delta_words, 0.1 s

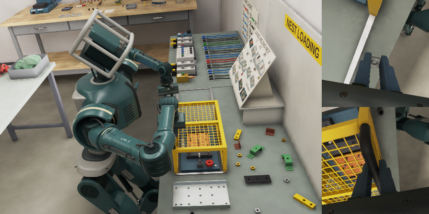R -32 809 1079, 2 94 35, -100 0 5, 14. L -45 907 1469, 3 98 -21, -99 0 -12, 15. Base. Camera 986, -6 52 85, 99 11 0

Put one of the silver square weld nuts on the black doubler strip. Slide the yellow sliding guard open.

R right 1 tipaway 0 close 14 L right 4 up 38 away 21 tipaway 0 close 15 B500500500
